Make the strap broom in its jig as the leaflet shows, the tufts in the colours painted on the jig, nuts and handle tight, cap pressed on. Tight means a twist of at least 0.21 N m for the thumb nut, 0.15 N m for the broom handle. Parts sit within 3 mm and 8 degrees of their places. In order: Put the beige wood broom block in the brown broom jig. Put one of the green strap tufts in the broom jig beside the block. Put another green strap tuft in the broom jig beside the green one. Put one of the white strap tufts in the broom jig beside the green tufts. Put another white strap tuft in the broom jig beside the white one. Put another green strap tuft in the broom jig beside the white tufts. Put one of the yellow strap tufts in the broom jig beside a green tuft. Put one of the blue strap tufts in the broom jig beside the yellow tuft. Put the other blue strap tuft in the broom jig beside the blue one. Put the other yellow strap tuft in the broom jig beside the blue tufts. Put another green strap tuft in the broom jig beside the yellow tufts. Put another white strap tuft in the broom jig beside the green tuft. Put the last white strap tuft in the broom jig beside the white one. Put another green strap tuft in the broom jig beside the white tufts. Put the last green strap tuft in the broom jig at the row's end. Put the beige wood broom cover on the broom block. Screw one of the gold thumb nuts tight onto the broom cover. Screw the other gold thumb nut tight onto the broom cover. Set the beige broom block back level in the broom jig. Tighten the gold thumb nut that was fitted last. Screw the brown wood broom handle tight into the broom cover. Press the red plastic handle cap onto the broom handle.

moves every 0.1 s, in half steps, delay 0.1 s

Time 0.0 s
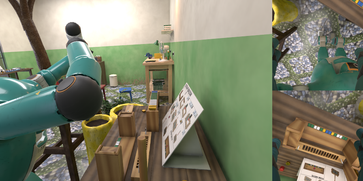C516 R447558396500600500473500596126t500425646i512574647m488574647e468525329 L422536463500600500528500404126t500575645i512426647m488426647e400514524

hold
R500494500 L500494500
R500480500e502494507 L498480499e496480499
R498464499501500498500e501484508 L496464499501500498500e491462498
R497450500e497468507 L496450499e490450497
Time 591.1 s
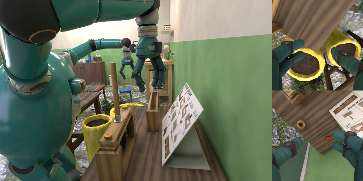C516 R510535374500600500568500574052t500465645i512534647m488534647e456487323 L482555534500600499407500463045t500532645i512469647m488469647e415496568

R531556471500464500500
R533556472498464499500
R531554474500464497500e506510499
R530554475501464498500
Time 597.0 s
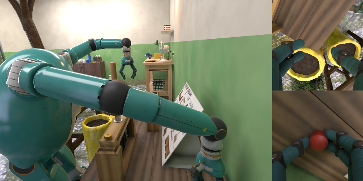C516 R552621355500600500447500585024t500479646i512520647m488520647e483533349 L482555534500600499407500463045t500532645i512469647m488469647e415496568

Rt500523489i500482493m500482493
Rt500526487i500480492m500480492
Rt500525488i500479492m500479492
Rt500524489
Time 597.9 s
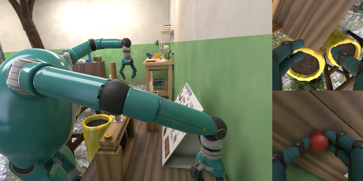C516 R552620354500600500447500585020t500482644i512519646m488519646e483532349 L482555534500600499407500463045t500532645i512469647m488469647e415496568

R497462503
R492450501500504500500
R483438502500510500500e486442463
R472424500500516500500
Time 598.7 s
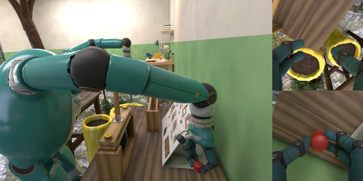C516 R542593355501600499462501592020t500482644i512519646m488519646e476512334 L482555534500600499407500463045t500532645i512469647m488469647e415496568

R457408512502520501500
R454414519500522503500
R454414525500526503500
R455416531499528502500
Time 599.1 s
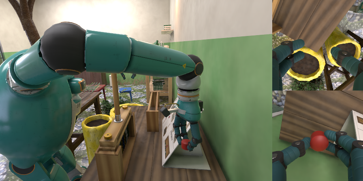C516 R531571359501600500480501598020t500482644i512519646m488519646e466499326 L483555534500600499407500463045t500532645i512469647m488469647e415496568

R456416536500528500500e475462490
R454414538502528501500 Le500502500
R456414536502526501500
R454420535500526503500
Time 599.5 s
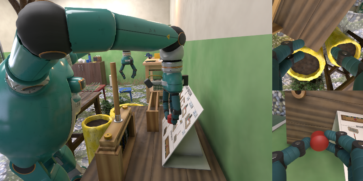C516 R522553367501600500500500600020t500482644i512519646m488519646e460491324 L482555534500600499407500463045t500532645i512469647m488469647e415496568

R454412538500526500500
R454412538500526500500
R452412538500526503500
R453412539500526503500
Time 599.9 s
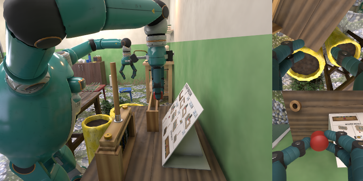C516 R512534375501600500520500598020t500482644i512519646m488519646e458486324 L482555534500600499407500463045t500532645i512469647m488469647e415496568

R452412541500526500500e493464518
R452414541500526500500 Le500500500
R452416541502526501500e498466522
R457420540502528501500
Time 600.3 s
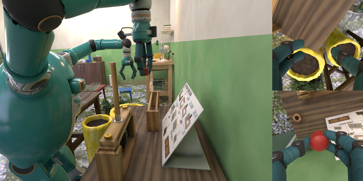C516 R501514384502600500538499592020t500482644i512519646m488519646e456477328 L483554534501600499407501463045t500532645i512469647m488469647e415496568

R462448538499528504500
R459456544500522500500
R456472549500516500500
R457486547500512500500
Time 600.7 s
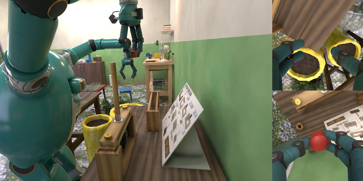C516 R492505394500600500553500585020t500482644i512519646m488519646e457473333 L483555534500600499407500463045t500532645i512469647m488469647e415496568

R462496544500510500500
R466502539502510501500t500523490i500479491m500479491
R469504539502510501500e499484517
R470504537500510500500
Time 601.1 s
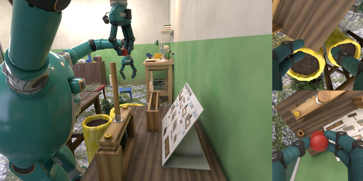C516 R486505402500600500559500581020t500482644i512519646m488519646e458471336 L483555534500600499407500463045t500532645i512469647m488469647e415496568

R468504536500508500500
R475502528502506501500
R484502520502504501500
R492502509
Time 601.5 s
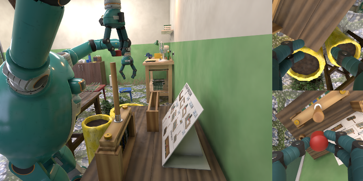C516 R480506409500600500564500577020t500481645i512518646m488518646e458467340 L482555534500600499407500463045t500532645i512469647m488469647e415497568

R497500503500502500500
hold
R500500500
Rt500527487i500477490m500477490
R499502502t500531484i500474488m500474488
R495502506t500531483
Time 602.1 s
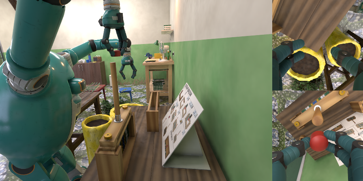C516 R479506409500600500564500577020t500481645i512518646m488518646e458467341 L482555534500600499407500463045t500532645i512469647m488469647e415497568

R490504510i500473487m500473487
R487508510
R486510512
R484508513
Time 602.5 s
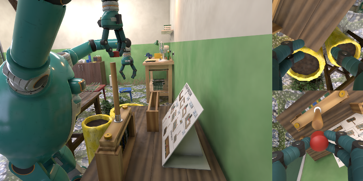C516 R477507411500600500564500577019t500482644i512518646m488518646e459467341 L482555534500600499407500463045t500532645i512469647m488469647e415497568

R486508512
R490510510
R493510505
R497510503
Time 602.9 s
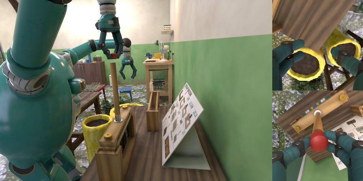C516 R474509414500600500564500577019t500482644i512518646m488518646e459466342 L482555534500600499407500463045t500532645i512469647m488469647e415497568

R499508502
R499506502
hold
hold
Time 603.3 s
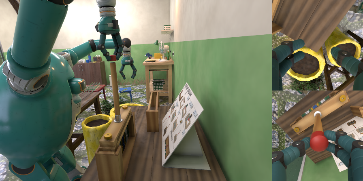C516 R474511414500600500564500577019t500482644i512518646m488518646e459466342 L483555534500600499407500463045t500532645i512469647m488469647e415497568

hold
R498500499
hold
R498502499
hold
R500504500
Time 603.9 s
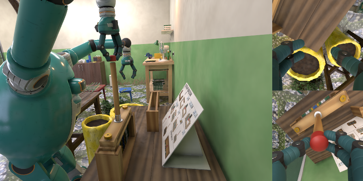C516 R474511414500600500564500577019t500482644i512518646m488518646e459467342 L482555534500600499407500463045t500532645i512469647m488469647e415497568

R500504500
R498504499
R498504499
R500506500
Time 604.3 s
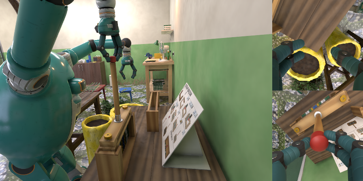C516 R474511414500600500564500577019t500482644i512518646m488518646e459467342 L483555534500600499407500463045t500532645i512469647m488469647e415497568

R500506500
R500506500
R500506500
Re496496499
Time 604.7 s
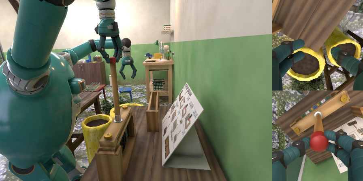C516 R474513414500600500564500577019t500482644i512518646m488518646e459467342 L483555534500600499407500463045t500532645i512469647m488469647e415497568

R500504500
hold
R500504500
hold
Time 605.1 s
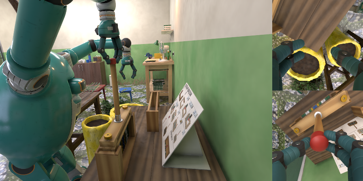C516 R474514414500600500564500577019t500482644i512518646m488518646e459467342 L482555534500600499407500463045t500532645i512469647m488469647e415497568

hold
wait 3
R498502499
R498506499
R500506500
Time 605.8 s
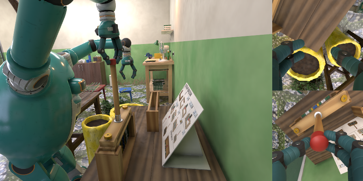C516 R473514414500600500564500577019t500482644i512518646m488518646e459467341 L483555534500600499407500463045t500532645i512469647m488469647e415497568

R500506500
hold
R500504500
R500504500
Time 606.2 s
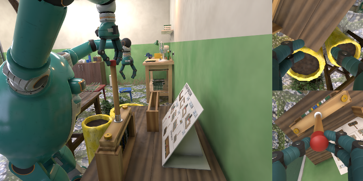C516 R474515414500600500564500577019t500482644i512518646m488518646e459467341 L483555534500600499407500463045t500532645i512469647m488469647e415497568

R500504500
hold
R500504500
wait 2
R500506500
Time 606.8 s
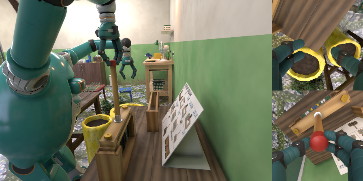C516 R474515414500600500564500577019t500482644i512518646m488518646e459467341 L482555534500600499407500463045t500532645i512469647m488469647e415497568

R499508502
hold
R500510500
R500512500
hold
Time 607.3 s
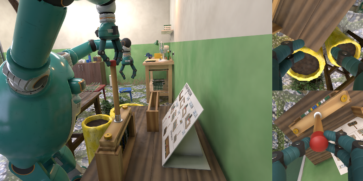C516 R474516414501600500564499577019t500482644i512518645m488518645e459467341 L482555534500600499407500463045t500532645i512469647m488469647e415497568

R500514500
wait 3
R500510500
hold
R500508500
R500506500
R500504500
R500502500
R498500499
R498498499
R500496500
R500494500
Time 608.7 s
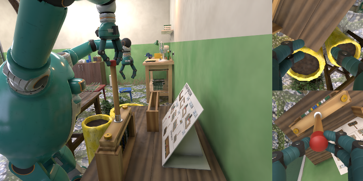C516 R474515414500600500564500577019t500481644i512518645m488518645e459468341 L483555535500600499407500463045t500532645i512469647m488469647e415497568

hold
R498494499
hold
hold
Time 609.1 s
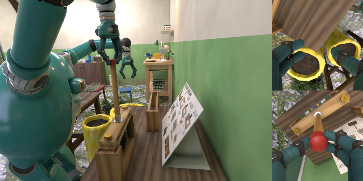C516 R474514414500600500564500577019t500481644i512518645m488518645e459467341 L482555534500600499407500463045t500532645i512469647m488469647e415497568

hold
R500502500
R500504500
R500506500
R500508500
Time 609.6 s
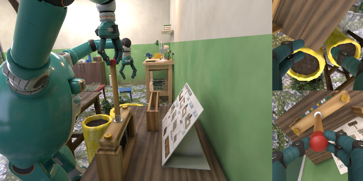C516 R474515414500600500564500577019t500481644i512518645m488518645e459468341 L482555534500600499407500463045t500532645i512469647m488469647e415497568

R500508500
R500506500i500475489m500474488
R500508500
R500510500
hold
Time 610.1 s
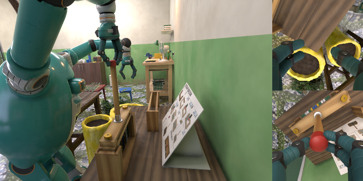C516 R474516414501600500564499577019t500481644i512518645m488518645e459468341 L482555534500600499407500463045t500532645i512469647m488469647e415497568

R500512500
R500514500
R500516500
hold
R500518500t500532482m500475489
hold
R501520498
hold
R500522500
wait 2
R501520498
hold
R500518500
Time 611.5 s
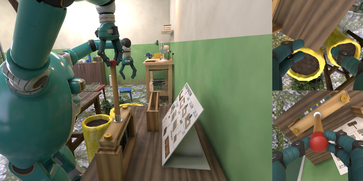C516 R473516414501600500564499577019t500482644i512518645m488518645e459468341 L482555534500600499407500463045t500532645i512469647m488469647e415497568

R500514500
hold
R501512498
R501510498
R500508500
R500506500
R500504500
R500502500
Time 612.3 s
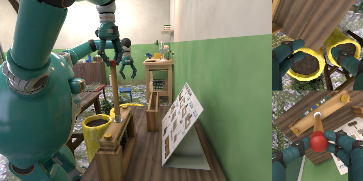C516 R474516414500600500564500577019t500482644i512518645m488518645e460468341 L482555534500600499407500463045t500532645i512469647m488469647e415497568

hold
R500502500
hold
R500500500
hold
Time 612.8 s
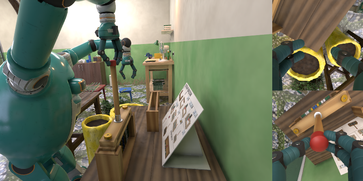C516 R473515414500600500564500577019t500482644i512518646m488518646e460468341 L483555534500600499407500463045t500532645i512469647m488469647e415497568

hold
R500500500
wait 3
R500500500
R500498500
hold
hold
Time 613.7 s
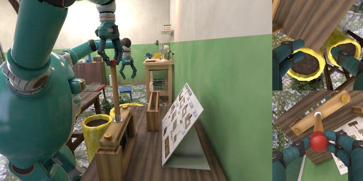C516 R474515414500600500564500577019t500482644i512518646m488518646e460468341 L483555534500600499407500463045t500532645i512469647m488469647e415497568

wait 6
R502502501
hold
hold
hold
hold
hold
R500502500
hold
hold
hold
